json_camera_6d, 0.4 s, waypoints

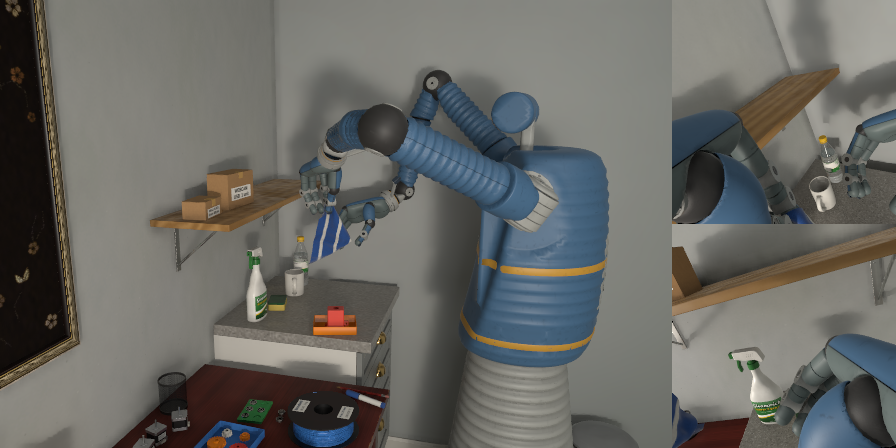R 46 56 2030, -31 80 -52, -92 -10 39, 57, tips 26 33 198, 37 116 200, 7 116 200, -22 116 193. L -31 -62 1818, 6 88 47, 55 37 -75, 0, tips 25 -64 198, 38 -84 201, 7 -81 198, -22 -81 194. Camera 1637, 0 -98 -21
{"right": {"position": [0.046, 0.056, 2.030], "rotation": [-0.254, -0.596, -0.762, -0.917, -0.102, 0.386], "gripper": 0.057, "thumb": [0.026, 0.033, 0.198], "index": [0.037, 0.116, 0.200], "middle": [0.007, 0.116, 0.200], "ring": [-0.022, 0.116, 0.193]}, "left": {"position": [-0.031, -0.062, 1.818], "rotation": [0.831, -0.303, 0.466, 0.553, 0.366, -0.749], "gripper": 0.000, "thumb": [0.025, -0.064, 0.198], "index": [0.038, -0.084, 0.201], "middle": [0.007, -0.081, 0.198], "ring": [-0.022, -0.081, 0.194]}}

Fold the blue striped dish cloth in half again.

{"right": {"position": [0.040, 0.059, 2.029], "rotation": [-0.219, -0.662, -0.717, -0.924, -0.095, 0.370], "gripper": 0.057, "thumb": [0.026, 0.033, 0.198], "index": [0.037, 0.116, 0.200], "middle": [0.007, 0.116, 0.200], "ring": [-0.022, 0.116, 0.193]}, "left": {"position": [-0.029, -0.061, 1.816], "rotation": [0.924, -0.267, 0.273, 0.363, 0.388, -0.847], "gripper": 0.001, "thumb": [0.030, -0.091, 0.188], "index": [0.036, -0.065, 0.194], "middle": [0.007, -0.076, 0.196], "ring": [-0.022, -0.080, 0.194]}}
